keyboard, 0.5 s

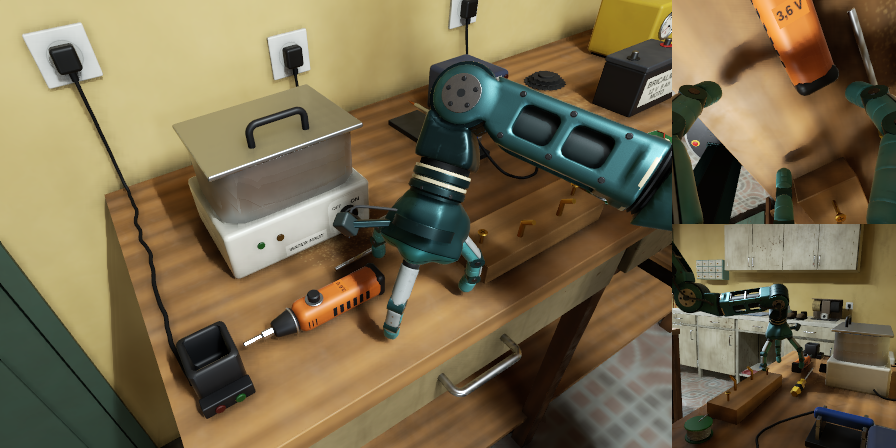R 69 442 387, -8 99 11, 45 -6 89, 125, tips 0 -71 153, 61 35 153, -61 35 153. Camera 474, -5 65 76, 100 7 0

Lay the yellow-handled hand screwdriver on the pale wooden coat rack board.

> a10 r28 w14 i18 q15 j9 x35 thumb 0 12 0 index -15 -9 0 middle 15 -9 0
